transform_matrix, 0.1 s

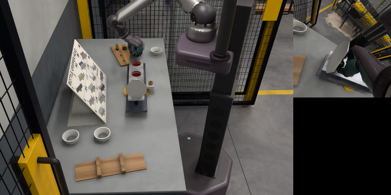R 437 -78 150, -1 0 -100, -95 -30 1, 15, tips 15 27 125, 15 69 125, 6 45 70, -9 41 63, -22 41 56. Base. Camera -146 1282 1033, 27 -72 -63, -93 -36 0
matrix: 0.299 -0.954 -0.006 0.437 -0.954 -0.299 -0.005 -0.078 0.002 0.008 -1.000 0.150; gripper: 0.015; thumb: 0.015 0.027 0.125; index: 0.015 0.069 0.125; middle: 0.006 0.045 0.070; ring: -0.009 0.041 0.063; little: -0.022 0.041 0.056
base: 0.000 0.000 0.000

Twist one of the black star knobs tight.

matrix: 0.296 -0.955 -0.005 0.437 -0.955 -0.296 -0.004 -0.078 0.002 0.006 -1.000 0.151; gripper: 0.023; thumb: 0.016 0.021 0.125; index: 0.014 0.074 0.125; middle: 0.006 0.045 0.069; little: -0.021 0.041 0.056
